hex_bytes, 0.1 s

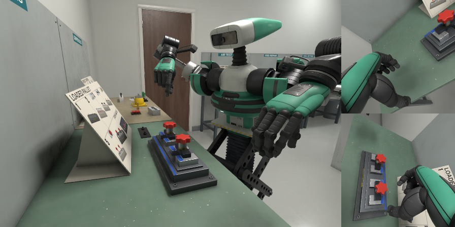R -6 100 689, 0 100 -2, -18 -2 -98, 34, tips 15 13 124, 15 80 125, 7 44 74, -10 40 66, -21 39 59. L 225 164 344, -1 100 0, 96 0 28, 72, tips 15 -3 125, 21 -90 125, 4 -91 126, -13 -91 122, -28 -92 108. Base. Camera 335, 0 26 96, 100 0 0

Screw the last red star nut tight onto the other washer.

7F67B3804800800800A53800800800800800800800800800800800800800800800800800800800800800403800800800800800800800800800800800800800800800800800800
